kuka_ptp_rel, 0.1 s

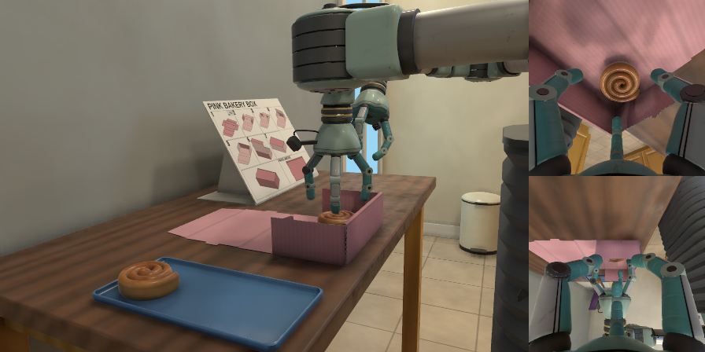R joints 92 56 -91 99 -87 82 44, 499 -209 941, 0 54 -84, -87 41 27, 49, tips 0 -32 147, 28 16 147, -28 16 147. L joints 89 5 -93 83 -124 105 33, 502 -46 867, 1 0 -100, 98 -21 1, 106, tips 0 61 146, 53 -31 147, -53 -30 146. Torso joints 305. Base. Camera 224 719 1067, 49 -85 -18, -87 -49 -4

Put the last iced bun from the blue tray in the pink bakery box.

R: PTP_REL {A1 0.12, A2 -0.07, A3 0.01, A4 -0.06, A5 0.01, A6 0.13, A7 0.01}
R: GRIP(48.9)
L: PTP_REL {A1 0.74, A2 2.95, A3 0.79, A4 0.39, A5 0.03, A6 1.40, A7 0.85}
L: GRIP(105.7)
SET_torso({t1 -1.0})
